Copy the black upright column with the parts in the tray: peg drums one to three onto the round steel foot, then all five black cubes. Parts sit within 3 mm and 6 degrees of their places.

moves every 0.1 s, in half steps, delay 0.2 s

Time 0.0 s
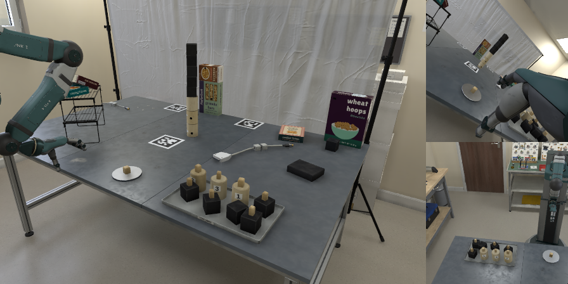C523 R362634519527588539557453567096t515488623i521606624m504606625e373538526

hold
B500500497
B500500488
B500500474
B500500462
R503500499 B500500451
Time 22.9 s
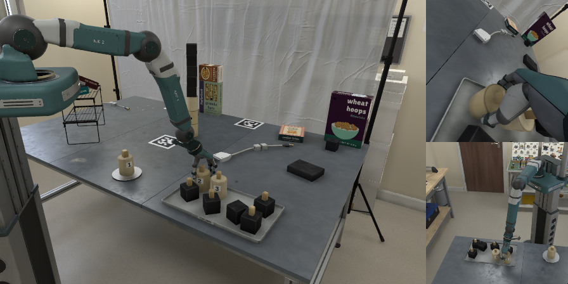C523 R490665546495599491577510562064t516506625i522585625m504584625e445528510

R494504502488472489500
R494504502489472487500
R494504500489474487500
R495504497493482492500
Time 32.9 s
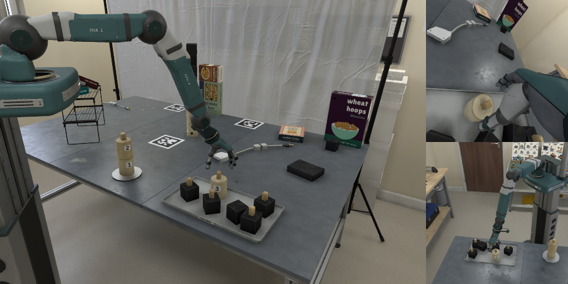C523 R508646532488599500592511537086t515496624i521597625m504597625e452513499

hold
R500502500t500505500i500495500m500496500
R498526501t500506500i500494500m500495500
R499558503t500506500i500494500m500495500
R499574503t500506500i500494500m500495500
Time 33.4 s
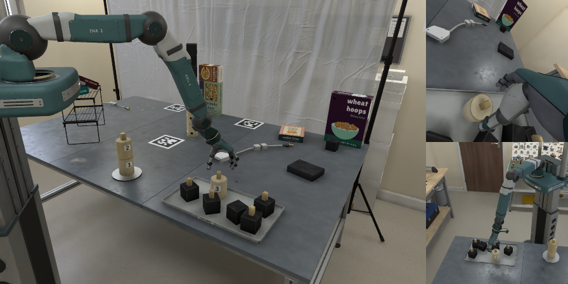C523 R509647531488599500592511537084t515497624i521596625m504597625e452514499

R498574501t500506500i500494500m500495500
R498556501t500505500i500494500m500495500
R500536500t500501500i500494500m500495500
R500518500i500499500m500495500
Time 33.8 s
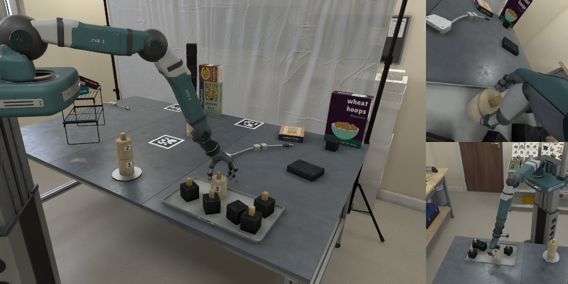C523 R508661532488599500592511537070t515504624i521588625m504590625e452528499

R500510500m500495500
Rt500503500i500498500m500501500
R499502498t501508500i500495500m500501500
Rt501512501i499493501m500499500
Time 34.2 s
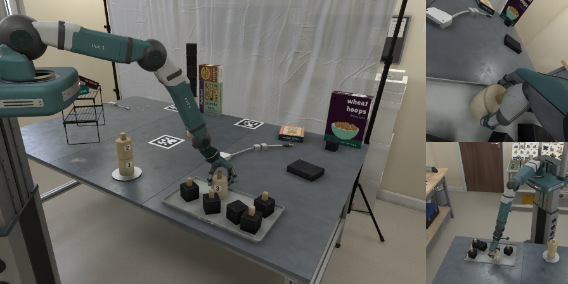C523 R508666532488599500592511537067t515503624i521586625m504585625e451534499

R500502500i499493500m500496499
Rt500511500i499492500m500495500
Rm500496500
R500502500500498500500t500512500i500492500
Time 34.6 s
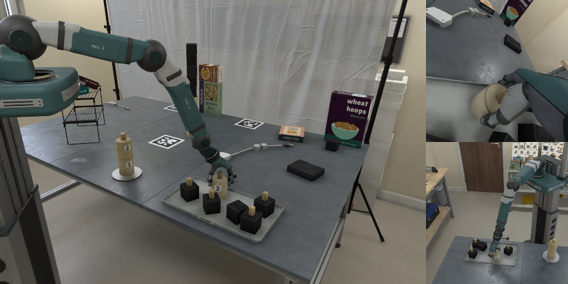C523 R508666532488599500592511538065t515505624i521585625m504585625e451534499

R498502501495488497500t501516499i500489499m500495499
R498504501488478496500t501517499
R498504501488478496500
R496502501492486496500t500517500
R498486501497492499500
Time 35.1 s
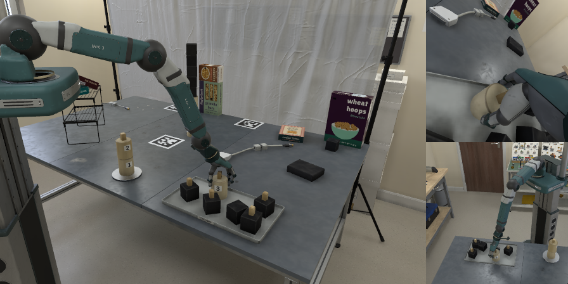C523 R508666532491599495589510544064t515506624i521585625m504585625e451534499

R499464498
R494438502500498500500
R481426506500498500500
R459422518500494500500
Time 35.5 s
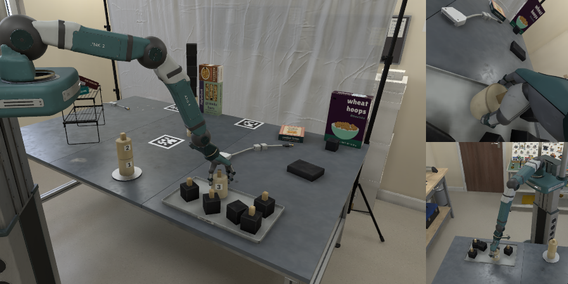C523 R508663532493599491586510550064t515506624i521585625m504585625e451530500

R437426527500490500500
R419438535501488502500
R410450538501486502500
R406456540501484502500
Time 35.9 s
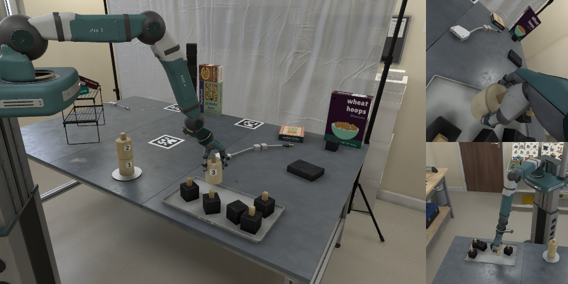C523 R500647535494599492584510554064t515506624i521585625m504585625e450511503

R406458542501484502500
R404458542501482502500
R404458540501482502500
R404458540501482502500
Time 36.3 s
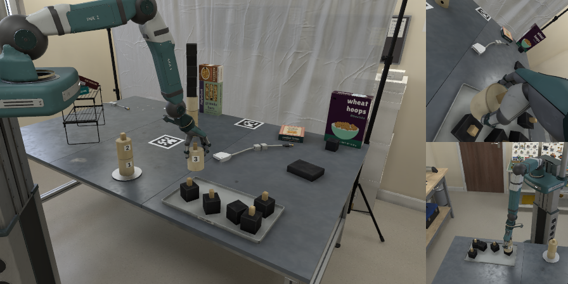C523 R480637543495600492577509563064t515506624i522585625m504585625e442498511

R403458543501482502500
R401460544501480502500
R403460543501480502500
R404458542501480502500
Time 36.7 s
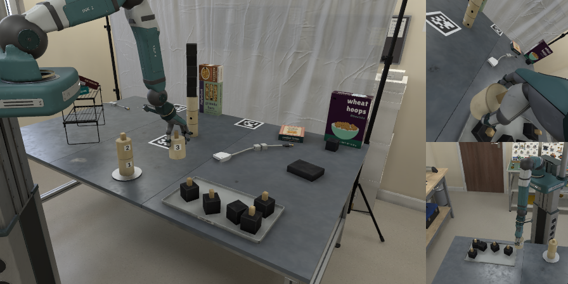C523 R460628551495600492567509573064t515506624i522585625m504585625e431487518

R404458540501478502500
R402458541501478502500
R402458541501478502500
R403458543501478502500
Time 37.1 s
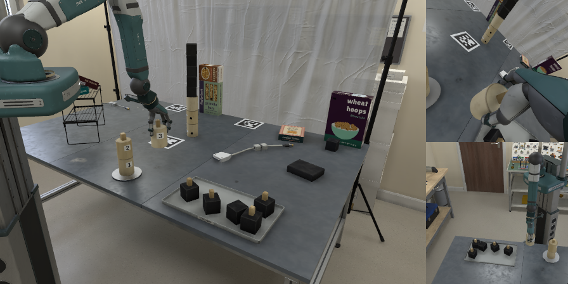C523 R442620559496600492557509582064t515506624i522585625m504585625e418478523

R406460542501478502500t500516499i499488500
R410466538501478502500
R414474533501480502500
R427482528501482502500
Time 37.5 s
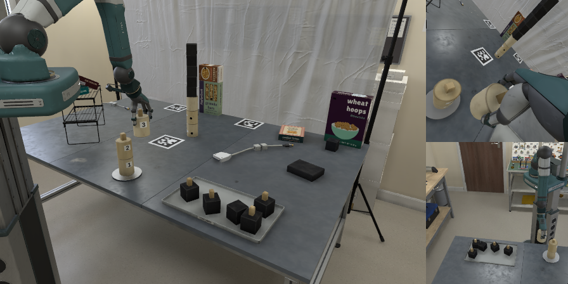C523 R422611567497600491542509590064t515506624i522585625m504585625e404470525

R441490524500486500500
R454502520501490502500
R463510514501492502500
R473516509500494500500
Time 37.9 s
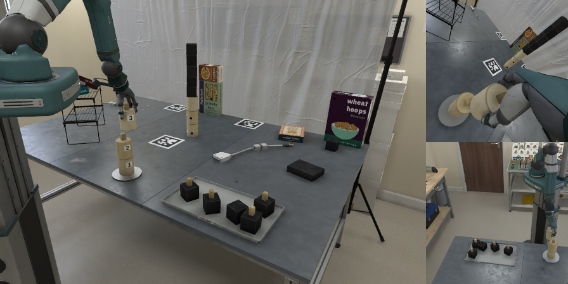C523 R404606574498600491527509596064t514506624i521585626m504585625e395467526

R484520503
R492514501
hold
hold
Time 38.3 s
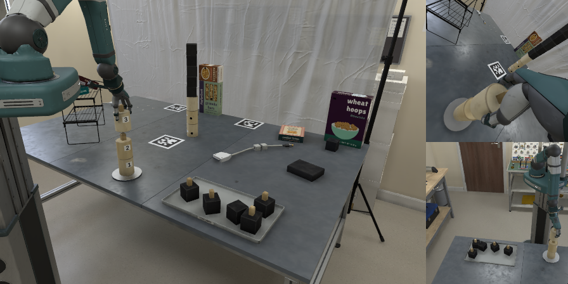C523 R399610576498600491523510597064t514506624i521585626m504585625e392470529

R499500498500500500500t501515499i499489499
R500504500t501513500m501495500
R500508500501502502500t501512500i500490500m501496500
R499510498i500491500
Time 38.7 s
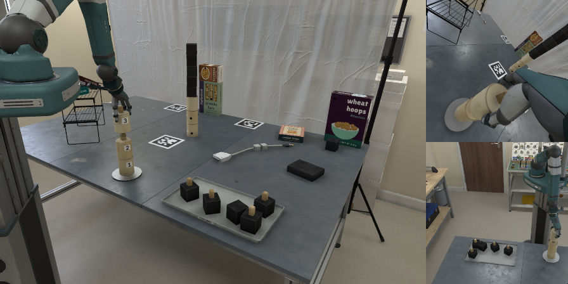C523 R398611576497600491523510597064t514506624i521585625m504585625e392470530

R499508498t500512500
R499508498t500511500
R499508498
R500510500t501511500i499492500
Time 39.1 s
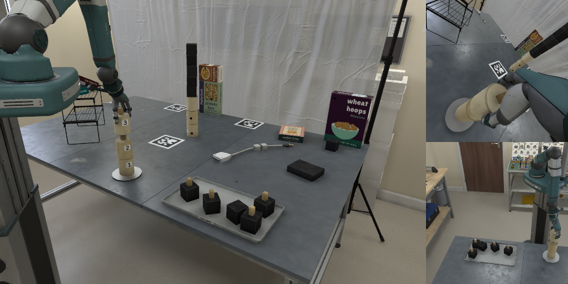C523 R398613576497600491524509597064t514506624i522585626m504585625e392472531

R500510500500502500500
R502510499
R502510499500500500500
R500508500
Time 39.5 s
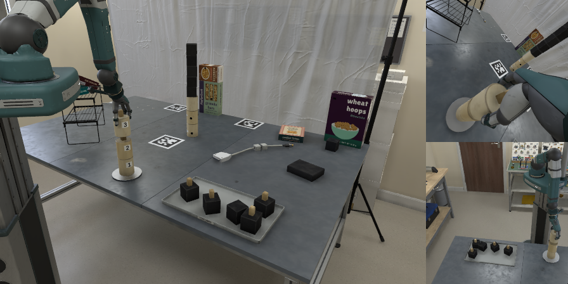C523 R398615576496600491524510597064t514506624i521585626m504585625e392474532

R500508500
R500510500
R500510500
R500510500
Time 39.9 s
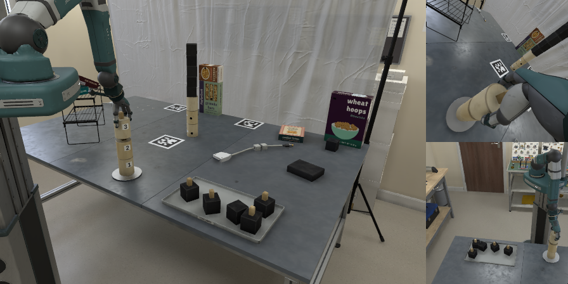C523 R398618576496600491524510597064t514506624i521585626m504585625e392476533

R500510500
R500510500
R501510502
R501510502m500497500
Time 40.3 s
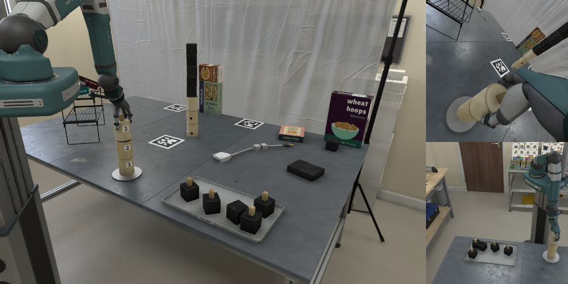C523 R398620576496600491524510597064t515506624i521585626m504585625e393478535

R500508500
hold
R500500500
hold
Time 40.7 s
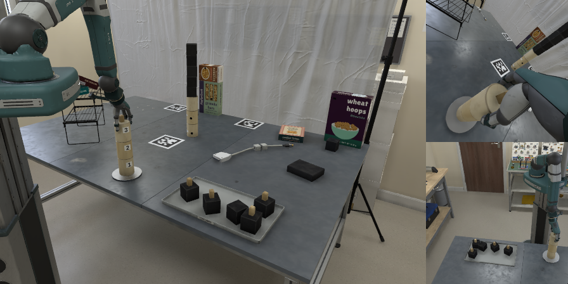C523 R398621576497600491524509597065t515505624i521585626m504585626e393480535

hold
hold
hold
hold
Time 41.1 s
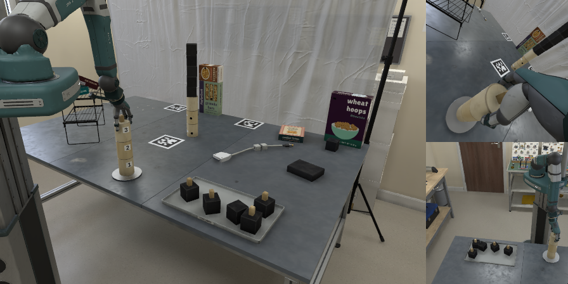C523 R398621576497600491524509597065t515505624i521585626m504585626e393480535

Rt501511500i500493499
R500502500t500505500i500497500m500499500
Rt500499500i500501500m500501500
R500502500t500498500i500502500m500503500
Rt500496500i500504500m500505500
Rt500490500i500511500m500512500
Rt501490500
hold
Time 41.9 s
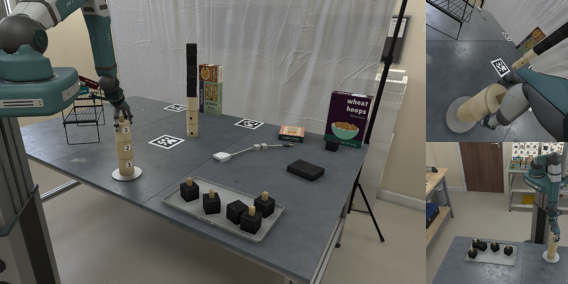C523 R398621576497600491524510597069t515503624i521587626m504587626e393480535

R499500498t500501500
Ri500501500
R499498498t500503500
hold
